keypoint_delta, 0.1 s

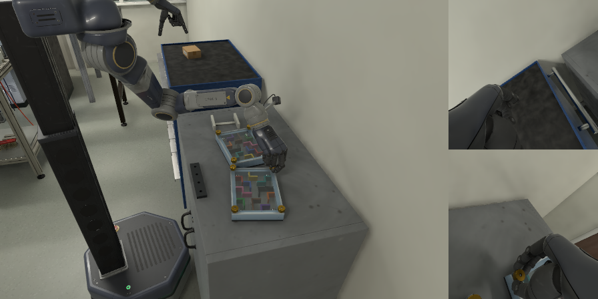R 155 592 706, 0 100 0, 63 0 -77, 14, tips 15 31 125, 25 59 127, 6 60 126, -10 40 66, -21 39 60. L -221 341 1309, 0 100 0, -94 0 -33, 71, tips 15 12 123, 15 -104 124, 6 -44 74, -10 -41 66, -21 -39 60. Base. Camera 643, 0 60 80, 100 0 0

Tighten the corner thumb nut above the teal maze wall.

R500500500508501490491501512t503525491i497489494m499490494r500501498l501501497 L500500500505500501496500498t500500501i500498500m500500500r501500500l500500500 B500500500
